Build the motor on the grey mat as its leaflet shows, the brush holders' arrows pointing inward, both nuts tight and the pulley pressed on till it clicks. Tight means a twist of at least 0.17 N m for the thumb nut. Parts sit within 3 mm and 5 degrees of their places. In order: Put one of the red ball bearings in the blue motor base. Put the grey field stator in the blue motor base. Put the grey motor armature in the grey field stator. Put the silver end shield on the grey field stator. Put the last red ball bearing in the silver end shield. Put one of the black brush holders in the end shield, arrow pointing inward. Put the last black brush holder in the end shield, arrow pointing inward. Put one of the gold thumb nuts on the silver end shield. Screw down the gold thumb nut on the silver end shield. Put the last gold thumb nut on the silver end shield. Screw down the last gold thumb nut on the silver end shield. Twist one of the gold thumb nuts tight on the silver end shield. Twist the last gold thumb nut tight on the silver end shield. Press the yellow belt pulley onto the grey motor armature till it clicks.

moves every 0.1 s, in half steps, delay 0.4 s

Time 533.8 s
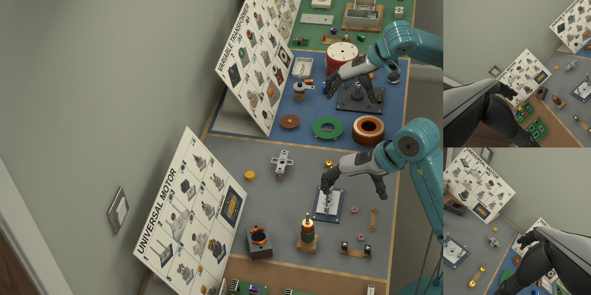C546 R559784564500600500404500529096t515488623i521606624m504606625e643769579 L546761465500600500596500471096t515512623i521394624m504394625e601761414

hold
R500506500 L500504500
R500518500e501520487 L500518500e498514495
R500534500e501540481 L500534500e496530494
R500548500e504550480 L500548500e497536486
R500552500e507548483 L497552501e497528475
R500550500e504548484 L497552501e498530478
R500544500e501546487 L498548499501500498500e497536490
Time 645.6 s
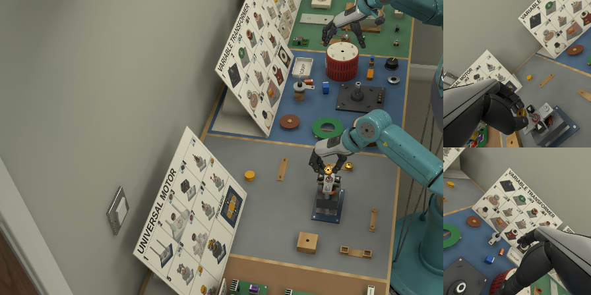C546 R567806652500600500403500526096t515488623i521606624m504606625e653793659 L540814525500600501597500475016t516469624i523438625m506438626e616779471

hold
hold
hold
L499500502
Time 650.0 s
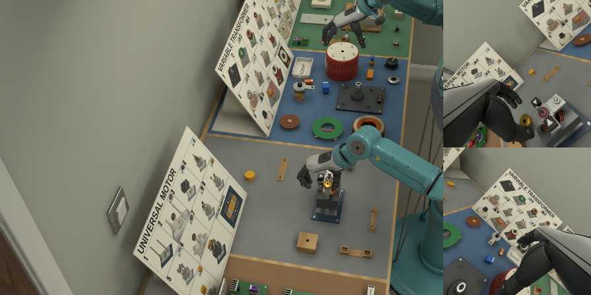C546 R567806652500600500403500526096t515488623i521606624m504606625e653793659 L534822521500600500597500475051t516490625i524424625m506423626e615778470

L502500531t503497500
L515500528
L522500520t503502500
L526502506t502504501
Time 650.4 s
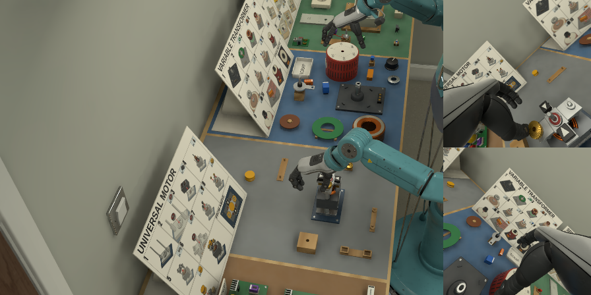C546 R567806652500600500403500526096t515488623i521606624m504606625e653793659 L529822521500600501597500475041t513480624i524424625m506423626e611778472

L526502495t501506501
L518500482t499506501
L511500472t497507501
L500500468t495506500
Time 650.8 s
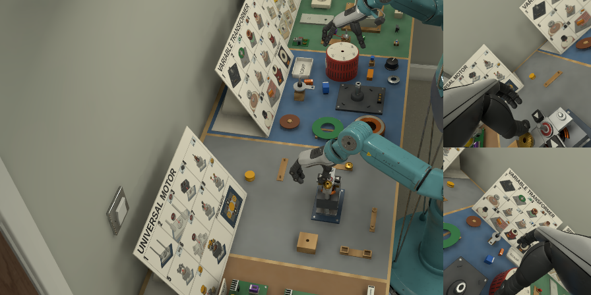C546 R567806652500600500403500526096t515488623i521606624m504606625e653793659 L531822527500600501597500475037t516476623i524424625m506423626e611780475

L488500467t491506500
L475500472t490502500
L467500486t490496499
L469500502t493491499
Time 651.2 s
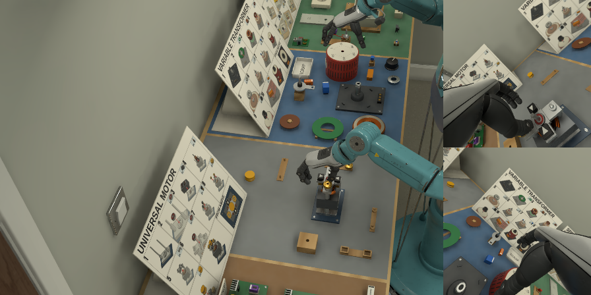C546 R567806652500600500403500526096t515488623i521606624m504606625e653793659 L535822525500600501597501475041t522480624i524424625m506423626e615779472

L477500519t498491499
L489500526t501493500
L499498528t504495500
L512500529t507497501
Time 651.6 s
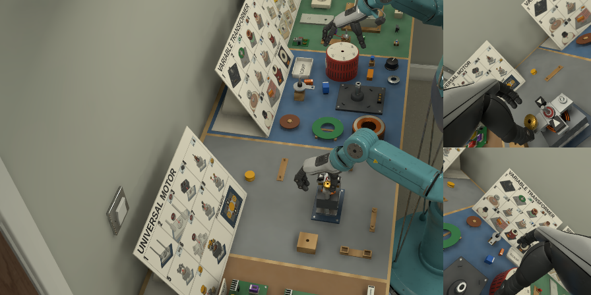C546 R567806652500600500403500526096t515488623i521606624m504606625e653793659 L532822520500600501597500476051t512490625i524424625m506423626e614778470

L523502522t508500501
L529502509t508504501
L529502497t506507501
L523504481t504509501
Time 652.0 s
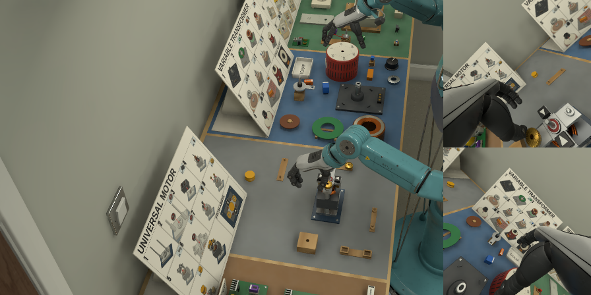C546 R567806652500600500403500526096t515488623i521606624m504606625e653793659 L528822524500600500597500475040t507479623i524424625m506423626e610779474

L514504471t500510501
L503502467t497510501
L489502468t494508501
L478502474t492503500
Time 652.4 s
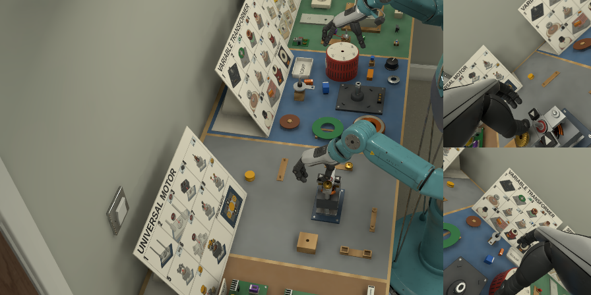C546 R567806652500600500403500526096t515488623i521606624m504606625e653793659 L533822527500600501597501475036t518475624i524424625m506423626e613780474

L469500485t491497500
L470500501t492491499
L474498515t496488499
L488500525t500489499
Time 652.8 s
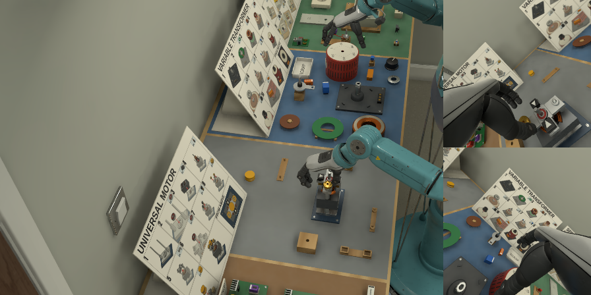C546 R567806652500600500403500526096t515488623i521606624m504606625e653793659 L534822522500600501597500475051t523490625i524424625m506423626e615778470

L499498530t504490500
L511500531t506493500
L523502524t508498501
L529502509t508502501
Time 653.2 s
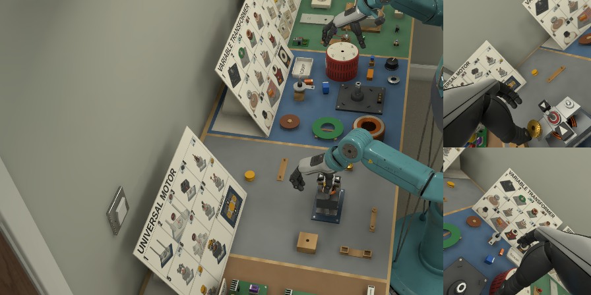C546 R567806652500600500403500526096t515488623i521606624m504606625e653793659 L529822521500600500597500475050t509488624i524424625m506423626e612778472

L528502496t505505501
L522502483t503508501
L513502473t499509501
L503502467t496509501
